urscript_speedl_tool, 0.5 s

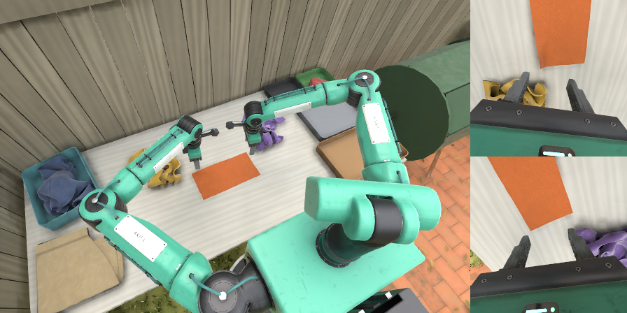R 82 904 625, -1 100 0, -22 0 98, 64. L -145 902 551, 1 100 -1, 20 -1 -98, 64. Base. Camera 1067, 2 85 53, 100 -2 0

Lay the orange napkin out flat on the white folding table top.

speedl(in_tool([0.016, -0.055, 0.022, -0.01, 0.03, 0.57]), a=5) # right
rq_move(106) # right
speedl(in_tool([0.022, -0.045, 0.022, -0.01, 0.03, 0.63]), a=5) # left
rq_move(99) # left
set_base([0.000, 0.000, 0.000])
